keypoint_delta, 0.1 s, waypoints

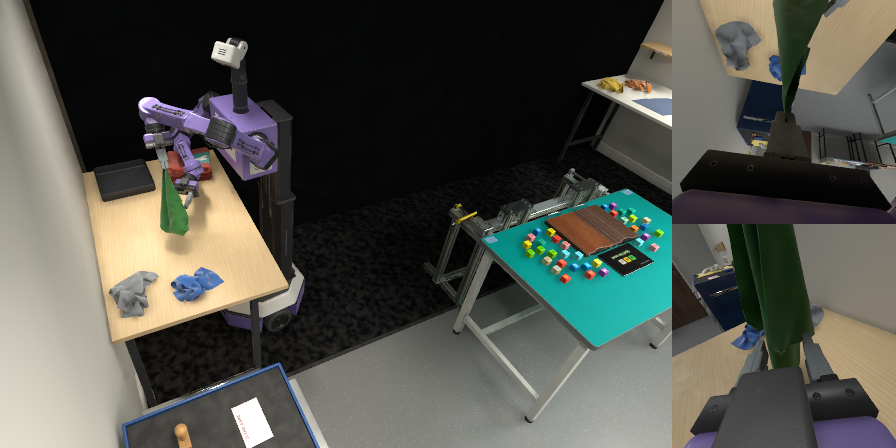R -570 1240 1507, -8 21 -97, -100 0 9, 50. L -570 993 1431, 26 82 -51, 89 0 46, 2. Base. Camera 2219, 5 65 76, 100 -8 0

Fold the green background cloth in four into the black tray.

R500500500460500504540500497 L500500501496500497504500501 B500500501
